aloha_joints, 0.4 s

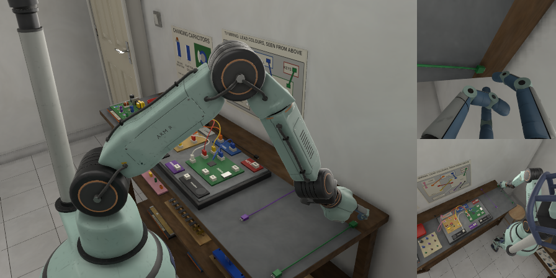R joints 26 45 107 129 23 -149, 593 -221 47, 66 -2 -75, 75 -2 66, 30, tips 0 28 102, 18 10 147, -18 10 147. Torso joints 320. Base. Camera -115 -676 758, 43 76 -49, 84 -53 -8
[0.459, 0.790, 1.862, 2.251, 0.398, -2.599, 0.21, 0.000, 0.028, 0.102, 0.018, 0.010, 0.147, -0.018, 0.010, 0.147, 0.320, 0.000, 0.000, 0.000]

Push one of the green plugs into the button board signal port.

[0.458, 0.802, 1.858, 2.270, 0.410, -2.623, 0.21, 0.000, 0.028, 0.102, 0.017, 0.010, 0.147, -0.019, 0.010, 0.147, 0.320, 0.000, 0.000, 0.000]
